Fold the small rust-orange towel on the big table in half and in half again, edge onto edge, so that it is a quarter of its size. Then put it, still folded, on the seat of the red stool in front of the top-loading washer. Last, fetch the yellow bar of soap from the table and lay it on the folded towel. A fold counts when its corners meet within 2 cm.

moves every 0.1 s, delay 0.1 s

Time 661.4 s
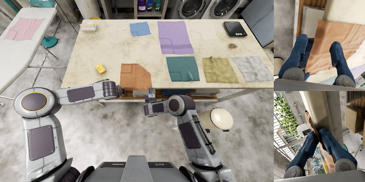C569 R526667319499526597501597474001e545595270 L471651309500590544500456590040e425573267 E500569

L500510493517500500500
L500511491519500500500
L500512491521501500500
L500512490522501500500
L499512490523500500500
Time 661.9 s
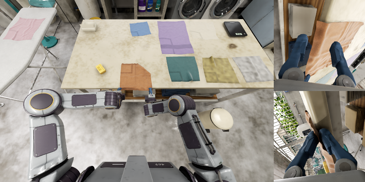C569 R526667319499526597501597474001e545595270 L471655305500575566500434575040e425579268 E500569

L499512492523500500500
L500513496523500500500e520533508
L501515501523501500500
L501516507522501500500
L501517511522501500500
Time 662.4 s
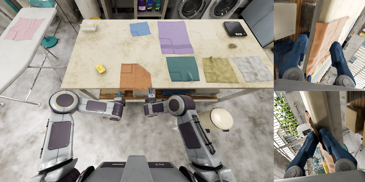C569 R526667319499526597501597474001e545595270 L470662305500548588500412548040e433590270 E500569

L500516512520500500500
L499515511518500500500
L499512509515500500500
L499509507511500501500
L500505505507500501500
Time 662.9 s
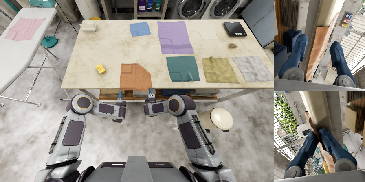C569 R526667319499526597501597474001e545595270 L470667308500529596500404529040e441600270 E500569

hold
hold
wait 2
L500500500500500500516
hold
hold
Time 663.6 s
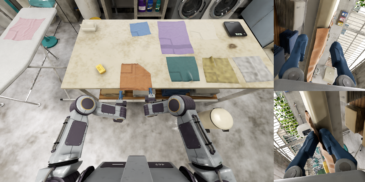C569 R526667319499526597501597474001e545595270 L470667309500526597501403526041e442601270 E500569

hold
hold
hold
hold
L500500505
L500500512502499499500
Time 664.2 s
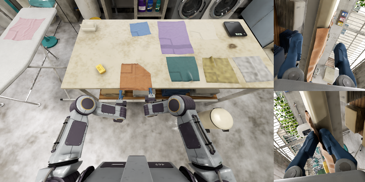C569 R526667319499526597501597474001e545595270 L470667309500526597501403526056e442601270 E500569

L501500518503499499500
L501500522
L501500521503500499500
L501500518
L501499512502500500500
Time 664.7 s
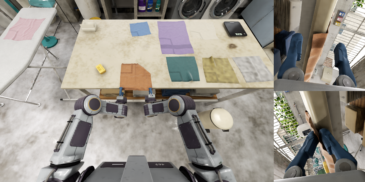C569 R526667319499526597501597474001e545595270 L471667317500522598499402522056e450598270 E500569

hold
hold
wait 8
L500500499500500500474
hold
hold
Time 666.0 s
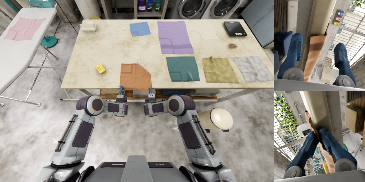C569 R526667319499526597501597474001e545595270 L471667318500521598500402521056e451597270 E500569

L500500500
hold
hold
hold
hold
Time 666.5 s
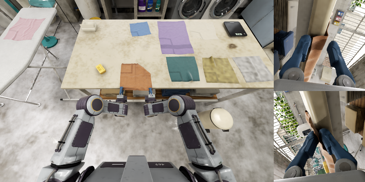C569 R526667319499526597501597474001e545595270 L471667318500521598500402521030e451597270 E500569

L500500500500500500490
hold
L500499500500500500471
hold
hold
hold
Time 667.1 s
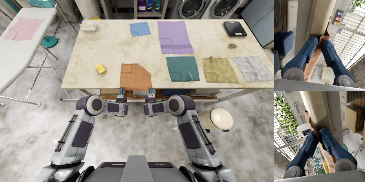C569 R526667319499526597501597474001e545595270 L471667318500521598500402521002e451597270 E500569

hold
hold
hold
hold
R500495499498501500500 L500495498496500500500
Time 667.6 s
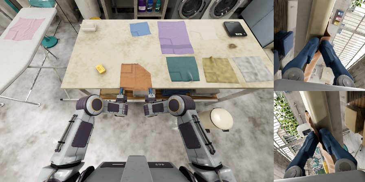C569 R526667319499526597501597474001e545595270 L471667319500521598500402521001e451597270 E500569

R501489497495501500500 L500489496492500500500
R501482498491501500500 L500482497488500500500
R500479499487500501500 L500479500485500500500
R500478501486500500500 L500478501484500500500
R500480501485500500500 L500479502484500500500
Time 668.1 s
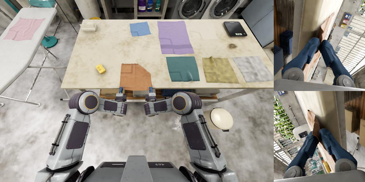C569 R526661318500537593500593463001e547583270 L471661318500536593500407536002e450584271 E500569

R500483501487500500500 L500482501485500500500
R500485501489500500500 L500485501488500500500
R500490501493500500500 L500490501492500500500
hold
R500498500498500500500
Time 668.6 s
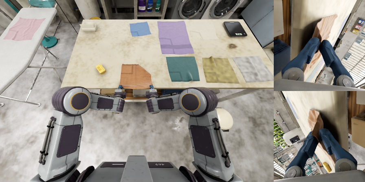C569 R526655318500549587500587451001e548571268 L471655318500550587500413550001e450571269 E500569

hold
hold
hold
hold
hold
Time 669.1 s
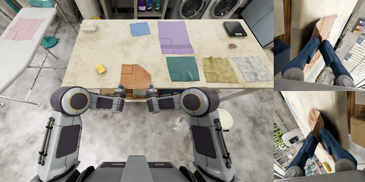C569 R526655318500550586500586450001e548571268 L471655318500550587500413550001e450570269 E500569

hold
hold
hold
hold
hold
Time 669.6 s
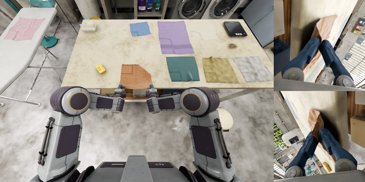C569 R526655318500550586500586450001e548571268 L471655318500550587500413550001e450570269 E500569

hold
hold
hold
hold
hold
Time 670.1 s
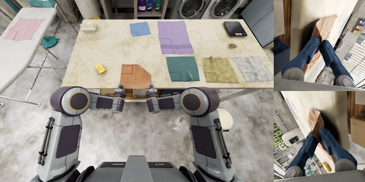C569 R526655318500550586500586450001e548571268 L471655318500550587500413550001e450570269 E500569

hold
hold
hold
hold
hold
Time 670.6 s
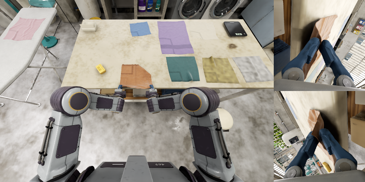C569 R526655318500550586500586450001e548571268 L471655318500550587500413550001e450570269 E500569

hold
hold
hold
hold
hold
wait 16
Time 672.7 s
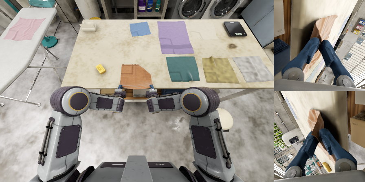C569 R526655318500550586500586450001e548571268 L471655318500550587500413550001e450570269 E500569

R500493498498500500500e505494499 L500493498498500500500
R500484496497500500500e509485496 L500484496497500500500
R500474494495500500500 L500474493494500500500
R500467492493500500500 L500467492493500500500
R500461491492500500500 L500461491492500500500
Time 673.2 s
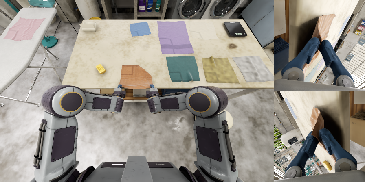C569 R526648316500554584500584446001e551564266 L471648316500554584500416554001e447562266 E500569

R500458490491500500500 L500458490491500500500
R500456490491500500500 L500456490491500500500
R500456489490500500500 L500455490490500500500
R500455490490500500500 L500455490491500501500
R500455490491500500500e522469474 L500455490491500500500
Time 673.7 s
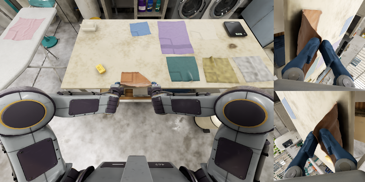C569 R526630312500565576500576435001e558547257 L471630312500564577500423564001e441546256 E500569

R500455490491500500500 L500455489491500500500
R500455490491500500500 L500455489491500500500
R499456490491500500500 L500456490491500500500
R500457490491500500500 L500457490491500500500
R500460490492500500500 L500460491492500500500
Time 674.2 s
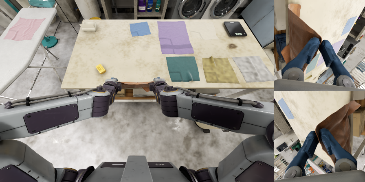C569 R526612308500573568500568427001e566537246 L471612308500573568500432573001e434535243 E500569

R500464492493500500500 L500464492493500500500
R500470493494500500500 L500470493494500500500
R500476495495500500500 L500476495495500500500
R500485497 L500485497
hold
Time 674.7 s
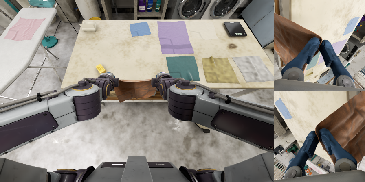C569 R526601305500579562500562421001e568533239 L471601305500578562500438578001e431531236 E500569

hold
R500499500 L500499500
hold
hold
hold
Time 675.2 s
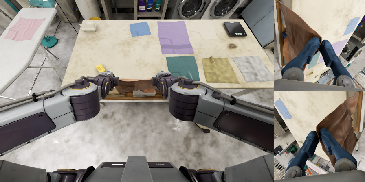C569 R526600305500579562500562421001e568533238 L471600305500579562500438579001e431531236 E500569

hold
hold
hold
hold
hold
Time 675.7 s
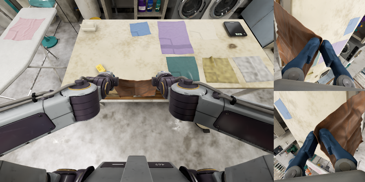C569 R526600305500579562500562421001e568533238 L471600305500579562500438579001e431531236 E500569

hold
hold
hold
hold
hold
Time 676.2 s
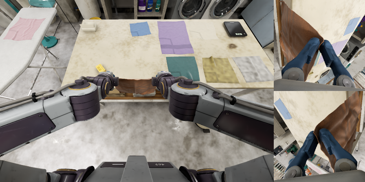C569 R526600305500579562500562421001e568533238 L471600305500579562500438579001e431531236 E500569

hold
hold
hold
hold
hold
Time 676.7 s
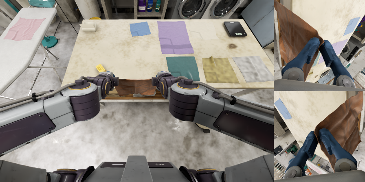C569 R526600305500579562500562421001e568533238 L471600305500579562500438579002e431531236 E500569

hold
hold
hold
hold
hold
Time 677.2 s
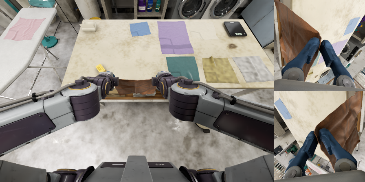C569 R526600305500579562500562421001e568533238 L471600305500579562500438579002e431531236 E500569

hold
hold
hold
hold
hold
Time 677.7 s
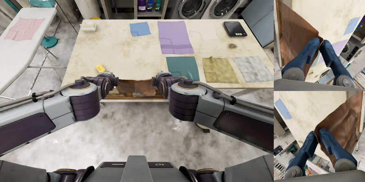C569 R526600305500579562500562421001e568533238 L471600305500579562500438579002e431531236 E500569

hold
hold
hold
hold
hold
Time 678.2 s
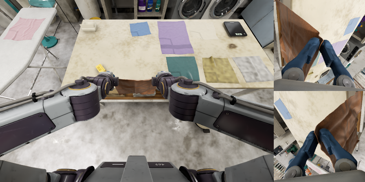C569 R526600305500579562500562421001e568533238 L471600305500579562500438579002e431531236 E500569

hold
hold
hold
hold
hold
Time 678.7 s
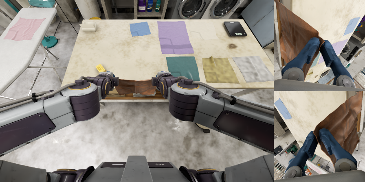C569 R526600305500579562500562421001e568533238 L471600305500579562500438579002e431531236 E500569

hold
hold
R500510500498500500500 L500510500497500500500
R500521500495500500500 L500521500495500500500
R500534501492500499500 L500534500492500500500
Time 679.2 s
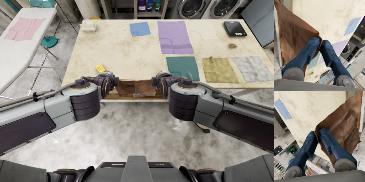C569 R526602305500580560500560420001e568533240 L471602305500580560500440580002e432532237 E500569

R501542501490500499500e497517524 L500543500491500500500
R501549500489500500500 L500549500489500500500
R501553500489500500500 L500553500488500500500e504523531
R500554500488500500500 L500554500488500500500
R500555500488500500500 L499554500488500500500
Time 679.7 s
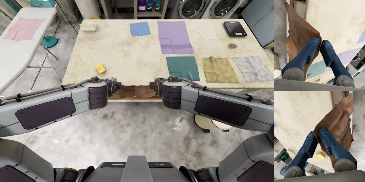C569 R527622305501588548500548412001e566541250 L471622305500588547500453588002e434539248 E500569

R500554502487499500500 L499554502487500500500
R501553505486499500500 L499553505486500499500
R501546516484500500500 L500547516484500499500
R500539527483500500500 L500539526483500499500
R500530534483500500500 L500531533483500500500
